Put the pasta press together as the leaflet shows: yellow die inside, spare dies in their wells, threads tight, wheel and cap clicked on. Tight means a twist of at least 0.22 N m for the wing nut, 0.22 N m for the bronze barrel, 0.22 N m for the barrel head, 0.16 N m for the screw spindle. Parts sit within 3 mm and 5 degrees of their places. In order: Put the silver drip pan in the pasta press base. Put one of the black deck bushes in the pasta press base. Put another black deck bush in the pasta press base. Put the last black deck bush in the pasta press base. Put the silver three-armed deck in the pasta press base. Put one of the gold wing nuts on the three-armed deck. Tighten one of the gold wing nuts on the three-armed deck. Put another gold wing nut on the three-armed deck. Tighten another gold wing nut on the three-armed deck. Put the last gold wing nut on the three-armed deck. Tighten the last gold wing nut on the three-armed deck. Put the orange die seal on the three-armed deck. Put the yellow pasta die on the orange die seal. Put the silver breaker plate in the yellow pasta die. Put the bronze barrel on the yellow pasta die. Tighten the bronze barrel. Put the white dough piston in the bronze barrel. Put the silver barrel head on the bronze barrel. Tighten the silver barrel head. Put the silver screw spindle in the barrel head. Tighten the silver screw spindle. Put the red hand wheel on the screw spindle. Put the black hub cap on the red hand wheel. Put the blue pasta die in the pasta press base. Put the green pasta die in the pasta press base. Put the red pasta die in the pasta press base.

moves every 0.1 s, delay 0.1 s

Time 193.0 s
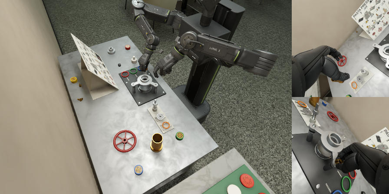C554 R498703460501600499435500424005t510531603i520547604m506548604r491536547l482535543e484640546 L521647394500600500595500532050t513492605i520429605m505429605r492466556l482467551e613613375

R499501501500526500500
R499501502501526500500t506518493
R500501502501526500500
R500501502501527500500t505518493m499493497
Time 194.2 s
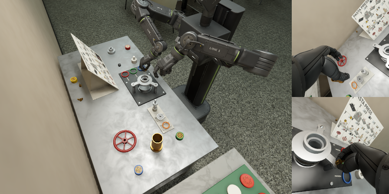C554 R498704460500600498400500499002t507532603i519545604m505548604r491536547l482535543e491621518 L521647394500600500595500532050t513492605i520429605m505429605r492466556l482467551e613613375

R500501503500526500500
R500501502500526500500t507518493i498492497
R499500501500526500500
R499500501501526500500
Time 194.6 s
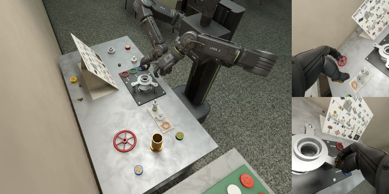C554 R498703460500600498404500527003t509532603i520546604m506547604r491536547l482535543e495616510 L521647394500600500595500532050t513492605i520429605m505429605r492466556l482467551e613613375

R500500502501526500500m499492496
R500500502500525500500
R501501502500521500500
R501501502500515500500
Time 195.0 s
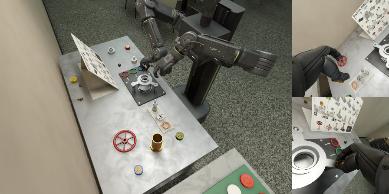C554 R498704460499600499415500552002t506532603i519545604m505547604r491536547l482535543e500614504 L521647393500600500595500532050t513492605i520429605m505429605r492466556l482467551e613613375

hold
R501501502500504500500
hold
hold
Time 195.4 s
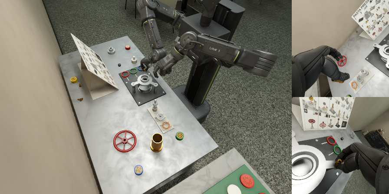C554 R498704460499600499422500563002t506532603i519545604m505547604r491536547l482535543e501613502 L521647394500600500595500532050t513492605i520429605m505429605r492466556l482467551e613613375

hold
Re503497497
hold
hold
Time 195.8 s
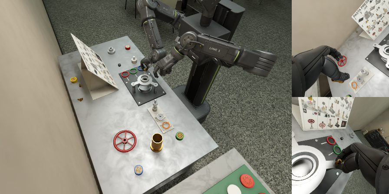C554 R498704460499600499423500564002t506532603i519545604m505547604r491536547l482535543e501613501 L521647394500600500595500532050t513492605i520429605m505429605r492466556l482467551e613613375

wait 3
R500500501500500500500t505510497i499496499m500495498
Rt500501500i500499500m500499500
Rt500499500i500501500m500501500
Rt500499500i500502500m500502500
Rt501498500i500503500m500503500
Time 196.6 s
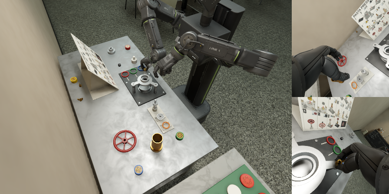C554 R498703460499600499423500564004t505530603i519546604m505548604r491536547l482535543e502612501 L521647394500600500595500532050t513492605i520429605m505429605r492466556l482467551e613613375

Rt501497500i500503500m500504500
Rt504491501i500510501m500510501r500499503l500499502
Rt507483501i500517501m500517501r500498505l500499504
Rt508476501i501522501m499523500r501498506l500499504
Rt505483500i501515500m500515499r501499505l500499504
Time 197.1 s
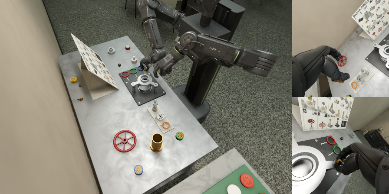C554 R498703460499600499423500564022t508523603i519555605m505558605r491535550l482534544e502612501 L521647394500600500595500532050t513492605i520429605m505429605r492466556l482467551e613613375

Rt502494500i501506500m500505500l500499504
Rt500501501m500498501r500500502
R501498501t499503501i500499500m500497501
R502496501501500499500e504496499
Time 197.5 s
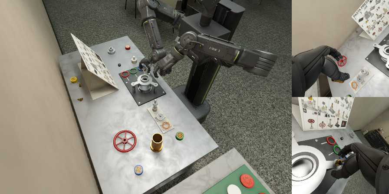C554 R498704460499600499423500564049t513508604i520569605m505570605r492534555l482533550e502612501 L521647394500600500595500532050t513492605i520429605m505429605r492466556l482467551e613613375

R502495501501495499500t500501500m500499500e510490497
R502496501501487499500e516483497
R501497501501474500500e513482503
R500499501500460500500e507484513
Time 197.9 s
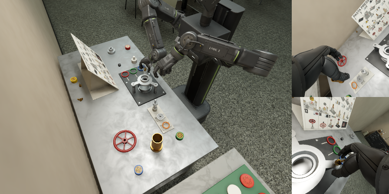C554 R498703460500600500420500560047t512510605i520569605m505569605r492534555l482533550e505610500 L521647394500600500595500532050t513492605i520429605m505429605r492466556l482467551e613613375

R501499501500449499500e493493527
R501500502500443499500e478504541
R501500502500441500500e473508549
R501500502499440500500e468517557
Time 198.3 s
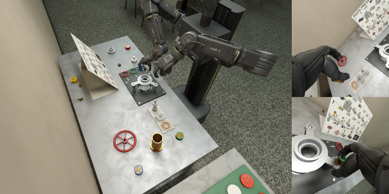C554 R498702460500600500401500516047t513510605i520569605m505569605r492534555l482533550e504606507 L521647394500600500595500532050t513492605i520429605m505429605r492466556l482467551e613613375

R501500501499440500500e464530567
R501499501499440499500e461544577
R500499502499440499500e465555581
R499499502498440500500e475557577
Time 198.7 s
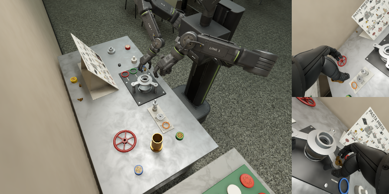C554 R499703460501600501416502445047t513510605i520569605m505569605r492534555l482533550e491617532 L521647394500600500595500532050t513492605i520429605m505429605r492466556l482467551e613613375

R499500503498440500500e486550566
R499500502498440500500e494538551
R499500501499440499500e498527534
R498499500498441499500e497526521
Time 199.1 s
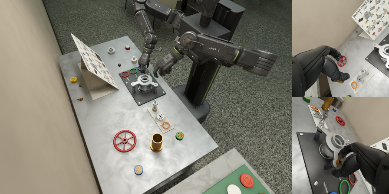C554 R499703461501600502460502409047t513510605i520569605m505569605r492534555l482533550e488629547 L521647394500600500595500532050t513492605i520429605m505429605r492466556l482467551e613613375

R498498499498442499500e494530511
R498497499497442499500e491535501
R500498499498441498500e489535490
R501498500498440497500e489532480
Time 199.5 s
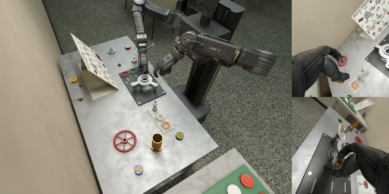C554 R498703461500600503522503403047t513510605i520569605m505569605r492534555l482533550e487637553 L521647394500600500595500532050t513492605i520429605m505429605r492466556l482467551e613613375

R502499500498439497500e489527469
R502499500498438498500e491518461
R502499500499442498500e493510457
R501499500499451499500e495505460
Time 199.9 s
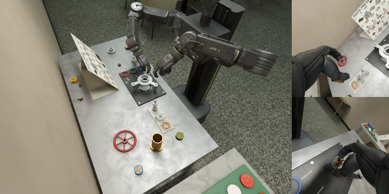C554 R498703461500600501577501436047t513510605i520569605m505569605r492534555l482533550e483646545 L520647394500600500595500532050t513492605i520429605m505429605r492466556l482467551e613613375

R501498499500463499500e498498467
R501498500500478500500
hold
hold
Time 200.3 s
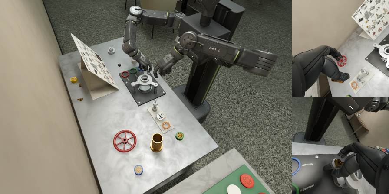C554 R498703460501600501597499477047t513510605i520569605m505569605r492534555l482533550e482646535 L521647394500600500595500532050t513492605i520429605m505429605r492466556l482467551e613613375

hold
hold
R501500500t500504500i500495500m500495500
R501500499t500505500
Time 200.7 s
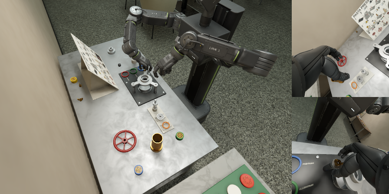C554 R498702460501600501598499480047t513510605i520569605m505569605r492534555l482533550e482646534 L521647394500600500595500532050t513492605i520429605m505429605r492466556l482467551e613614375

Ri500495500m500495500
Rt500504500i500495500m500495500
Rt500504500i500495500m500495500
Rt500504500i500495500m500495500
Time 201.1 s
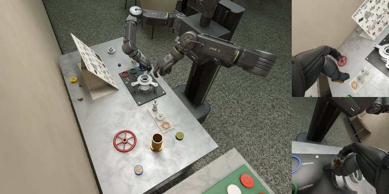C554 R498702460501600501598500480035t513515605i520562605m505562605r492534555l482533550e482646533 L521647394500600500595500532050t513492605i520429605m505429605r492466556l482467551e613614375

Rt500505500i500495500m500495500
Rt500505500i500495500m500495500
Rt500505500i500495500m500495500
Rt500505500i500495500m500495500
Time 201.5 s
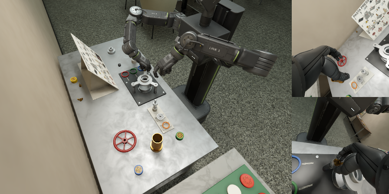C554 R498702460501600501598500480023t513520605i520556605m505556605r492534555l482533550e482646533 L521647394500600500595500532050t513492605i520429605m505429605r492466556l482467551e613614375

Rt500505500i500495500m500495500
Rt500505500i500495500m500495500
Rt500505500i500495500m500494500
Rt500500499i500499500m500494500
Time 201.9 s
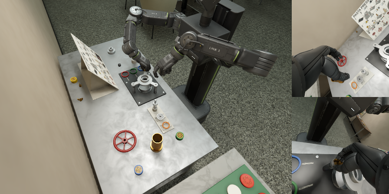C554 R498702460501600501598500480013t513525605i520550606m505550606r492534555l482533550e482646533 L521647394500600500595500532050t513492605i520429605m505429605r492466556l482467551e613614375

Rt500506498i499497499m500498499
Rt501514496i498494498m500495497r500500499l500500499
Rt502521493i498491497m500492495r500500497l501500498
Rt501517495i499492497m500493496
Rl501500498
Rr500500498l500500498
Rt502517494r500500498l500500498
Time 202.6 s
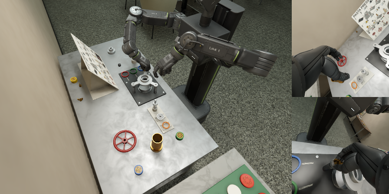C554 R498702460501600501598500480010t513526605i521549605m506549605r492534552l483533547e482646533 L521647394500600500595500532050t513492605i520429605m505429605r492466556l482467551e613614375

Rt502518494r500500498l500500498
R500499501500502500500i498492497m499492496r500500498l500500498
R501499501500505500500r500500498
R501499501500511500500t502519494r500500498l500501498
R501499501500518500500t502519493i498491497r500501498
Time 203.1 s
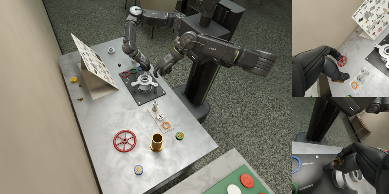C554 R498702460501600501597500477010t513526605i521549605m505549605r492534549l482533545e482646534 L521647394500600500595500532050t513492605i520429605m505429605r492466556l482467551e613614375

R501499501500523500500
R500499501500525500500t503520493m499491496l500501499e502495519
R500499501500526500500e503493519
R500499500500526500500e503493518
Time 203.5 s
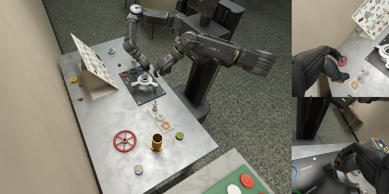C554 R498702460501600501589500455010t511527604i521549605m505549605r492535548l482534543e482645539 L521647394500600500595500532050t513492605i520429605m505429605r492466556l482467551e613614375

R500500500499526500500t506520493i497491496m500490495r499501499e503493518
R500500500499526500500i497490496
R501500501499526500500t505520492
R501500501500526500500t504521492
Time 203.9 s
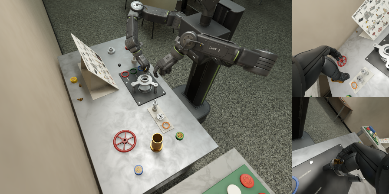C554 R498702460501600501571500429010t513527605i520550605m505549605r491536547l482535543e484642546 L521647394500600500595500532050t513492605i520429605m505429605r492466556l482467551e613613375

R501500501500526500500
R501499501500526500500
R501499501500526500500e506483509
R501500501500526500500e507480506
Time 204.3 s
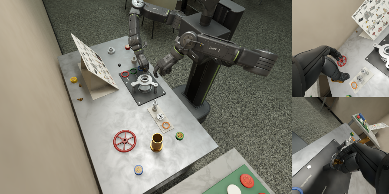C554 R498703460501600500548500412010t512527604i520550605m506549605r491536547l482535543e486639550 L521647394500600500595500532050t513492605i520429605m505429605r492466556l482467551e613613375

R501500501500526500500e507481505
R501500501500526500500e505489505
R501499501500526500500e503497506
R500500501500526500500e501498504
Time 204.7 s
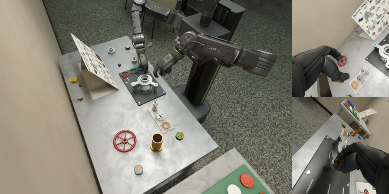C554 R498703460501600500524500403010t512527604i520550605m506549605r491536547l482535543e487634552 L521647394500600500595500532050t513492605i520429605m505429605r492466556l482467551e613613375

R500500501500526500500
R501500501500526500500
R501500501500526500500
R501500501500526500500
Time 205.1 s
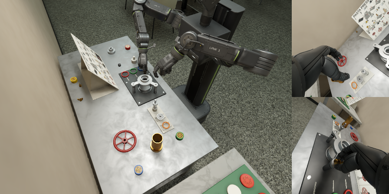C554 R498703460501600500493500400010t512527604i520550605m506549605r491536547l482535543e488633553 L521647394500600500595500532050t513492605i520429605m505429605r492466556l482467551e613613375

R501500501500526500500
R501500500500527500500t505520492i498488495
R501500500500527500500
R501500500500527500500
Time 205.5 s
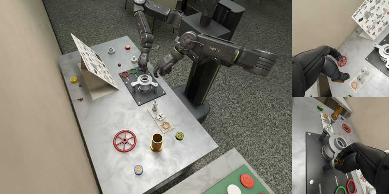C554 R498703460501600500468500405010t512527604i521549605m506549605r491536547l482535543e487634552 L521647394500600500595500532050t513492605i520429605m505429605r492466556l482467551e613613375

R501500501500526500500e497500485
R501500501500526500500e497499483
R501500501500526500500e497498480
R501500501500526500500t506521492i497490496e497496478
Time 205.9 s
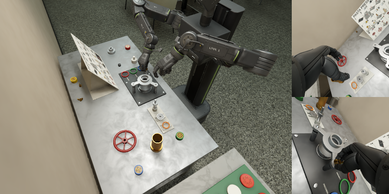C554 R498703460501600499443500418010t512527604i521549605m506549605r491536547l482535543e486635548 L521647394500600500595500532050t513492605i520429605m505429605r492466556l482467551e613613375

R501501501500526500500e498492474
R501501500500526500500e500489472
R500501500500527500500e503482469
R501500500500527500500e507475466
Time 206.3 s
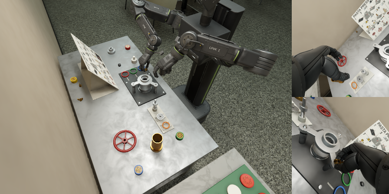C554 R498703460500600499422500437010t513527604i521549605m506549605r491536547l482535543e485633541 L521647394500600500595500532050t513492605i520429605m505429605r492466556l482467551e613613375

R501500500501527500500e511468463
R501500500501526500500e515466461
R500500500501526500500e518465460
R500501500500526500500e521466461
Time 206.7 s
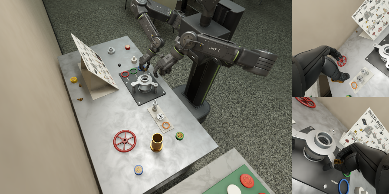C554 R498703460500600499406500465010t513527604i521549605m506549605r491536547l482535543e489621527 L521647394500600500595500532050t513492605i520429605m505429605r492466556l482467551e613613375

R500501501500527500500e524468461
R500501501500527500500e527470461
R500500500501527500500e525476464
R500500500501527500500e518486470
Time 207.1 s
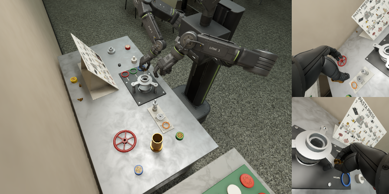C554 R498703460500600498401500489009t513527604i521549605m506548605r491536547l482535543e495614518 L521647394500600500595500532050t513492605i520429605m505429605r492466556l482467551e613613375

R500500500501527500500e511495475
R500500500500526500500e509499478
R500500500500526500500e513495477
R500500500500526500500e514495478
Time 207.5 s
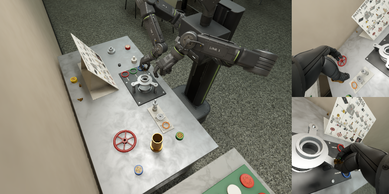C554 R498703460500600499402500521010t513526604i521549605m506548605r491536547l482535543e500610508 L521647394500600500595500532050t513492605i520429605m505429605r492466556l482467551e613613375

R500500500500527500500e512497479
R501500500500527500500e514497479
R500500500500525500500e514496481
R500500500500520500500e512497485
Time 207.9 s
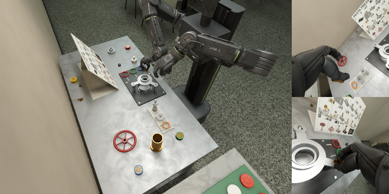C554 R498703460499600499411500545009t513527604i521549605m506548605r491536547l482535543e503609503 L521647394500600500595500532050t513492605i520429605m505429605r492466556l482467551e613613375

R500500500500515500500
hold
R500500500
Rt507522492i497489496
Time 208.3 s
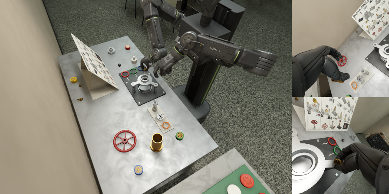C554 R498703460499600499419499559009t513527604i521549605m506548605r491536547l482535543e506608500 L521647394500600500595500532050t513492605i520429605m505429605r492466556l482467551e613613375

hold
hold
R500500501500500500500
hold
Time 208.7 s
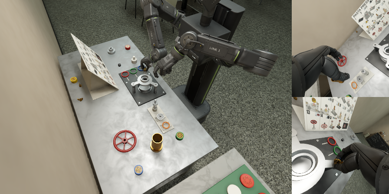C554 R498703460499600499419499559010t514527604i520549605m505548605r491536547l482535543e507608499 L521647394500600500595500532050t513492605i520429605m505429605r492466556l482467551e613613375

hold
hold
Rt503513496i498493498m499495498
Rt500502500i500499500m500499500
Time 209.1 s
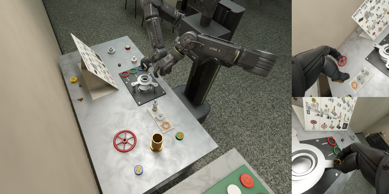C554 R498703460498600499419499559010t514527605i520549605m505548605r491536547l482535543e507608499 L521647394500600500595500532050t513492605i520429605m505429605r492466556l482467551e613613375

Rt500499500i500501500m500501500
Rt500499500i500501500m501502500
Rt501499500i500502500m500502500
Rt501498500i500503500m500503500
Rt501494500i500508500m500509500r500500501l500500501
Rt500488499i500512500m500514500r500499503l500499503
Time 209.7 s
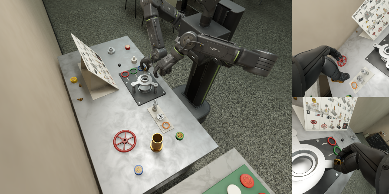C554 R498703460499600500419499559016t514524605i521552606m505551605r491536547l482535543e507608499 L521647394500600500595500532050t513492605i520429605m505429605r492466556l482467551e613613375

Rt499487499i500515500m500516500r501497504l501498504
Rr500499505l500499504
Rt499496500
Ri499502500r500500502l500500503
